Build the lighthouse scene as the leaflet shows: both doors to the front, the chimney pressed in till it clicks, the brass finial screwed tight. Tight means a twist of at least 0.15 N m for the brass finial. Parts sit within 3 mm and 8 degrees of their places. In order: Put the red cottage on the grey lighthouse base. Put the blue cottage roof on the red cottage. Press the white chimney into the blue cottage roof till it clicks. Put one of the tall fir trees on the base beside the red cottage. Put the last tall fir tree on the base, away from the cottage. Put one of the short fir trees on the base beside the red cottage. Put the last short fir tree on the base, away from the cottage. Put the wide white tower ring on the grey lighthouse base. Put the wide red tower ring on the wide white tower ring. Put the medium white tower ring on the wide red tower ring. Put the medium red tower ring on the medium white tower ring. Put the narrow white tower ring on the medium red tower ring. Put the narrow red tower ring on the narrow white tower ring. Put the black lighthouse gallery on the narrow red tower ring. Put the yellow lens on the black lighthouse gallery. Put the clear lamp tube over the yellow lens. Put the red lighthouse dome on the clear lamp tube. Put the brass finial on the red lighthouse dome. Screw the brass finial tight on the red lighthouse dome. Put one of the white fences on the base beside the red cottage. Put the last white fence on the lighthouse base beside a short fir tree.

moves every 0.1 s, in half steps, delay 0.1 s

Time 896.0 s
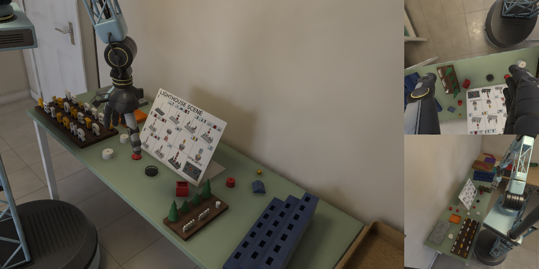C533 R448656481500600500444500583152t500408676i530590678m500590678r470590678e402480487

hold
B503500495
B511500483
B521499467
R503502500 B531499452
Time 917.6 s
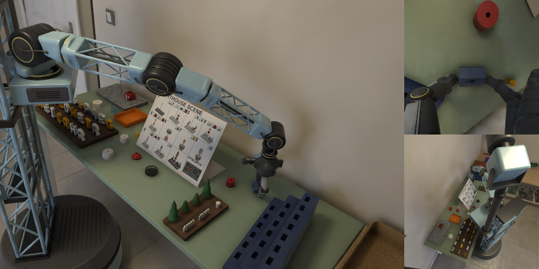C533 R579734519500599513501487599060t500456676i530624658m500539678r470624657e476615516

Rt500505500m500495500
Rt500501500m500495500
Rt500502500m500497500
R500502503t500505499i500498501m500493498r500495504
R498478501t500509499i500494505m500489497r500493506
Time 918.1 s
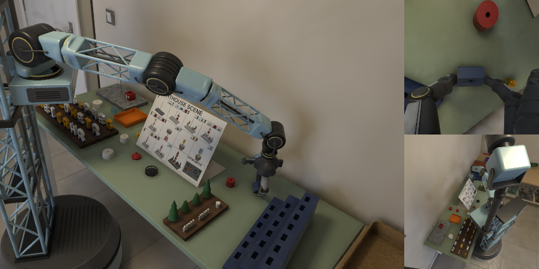C533 R579733519500599513501487599055t500457676i530623659m500536678r470624658e476615516

R497448503i500491507r500493506
R495406507t500509499i500492506m500489498r500492506
R490382516500496500500i500495504r500492506
R484374527500494500500i500498501r500492506e484386485
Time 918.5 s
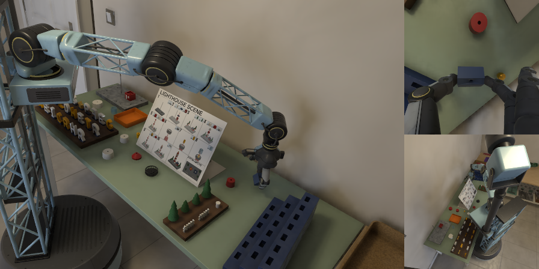C533 R578717521501599513500487599054t500459676i530609670m500535678r470614665e474598513

R473378539501492502500r500492505
R466384553501490504500r500492505
R463390564500488503500i500496503r500492505
R456400575500486503500i500494504r500492504
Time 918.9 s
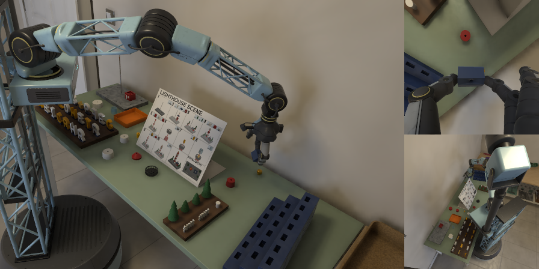C533 R572693531500599513493487599054t500459676i530608670m500536678r470605672e469574512

R452408579501484504500i500495503r500494503
R447420586501482504500i500501499
R445428592501480504500i500501499r500496502
R437436602501480502500i500499500r500496502
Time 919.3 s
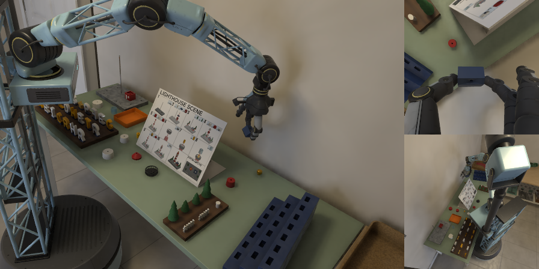C533 R561676548497599513481487597054t500459676i530605672m500536678r470599675e462555517

R432442604501480502500
R426452604501480504500i500496502r500498501
R423462604501480504500i500495502
R418478600500482503500e474452528
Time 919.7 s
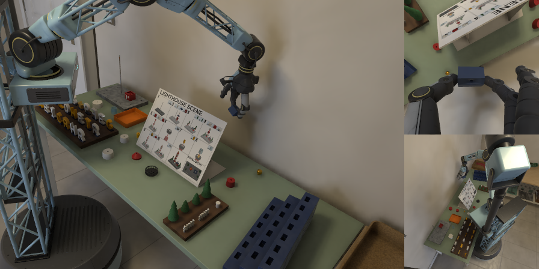C533 R545666569495599512467487594054t500459676i530601674m500536678r470595676e456540524

R409492597500484503500i500496502
R406512587501490502500i500496502
R405530582501494502500
R403540581501496502500
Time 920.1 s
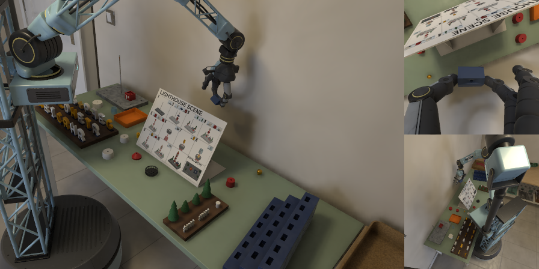C533 R526668588494599511460487591054t500459676i530596676m500536678r470595676e450532531

R403542581503496500500
R403540584502496499500
R403538584
R405536585502496499500
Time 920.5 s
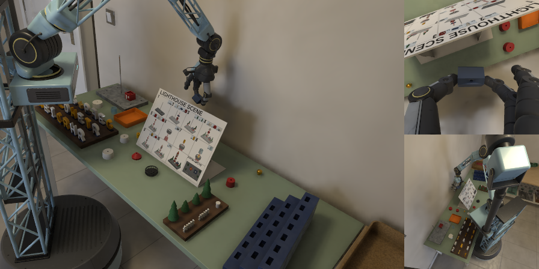C533 R505676605494599512458487590054t500459676i530595676m500536678r470595676e448527541

R406536587
R410538589502494499500
R415540592500492500500
R422544596501488502500
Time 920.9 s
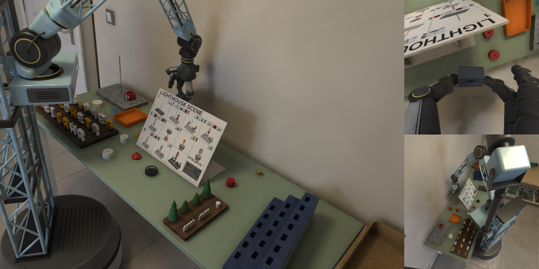C533 R486685624495599512454487588054t500459676i530595676m500536678r470595676e448526556

R425544602501484502500
R422538602500484500500
R415530600500486500500
R408522595500486500500
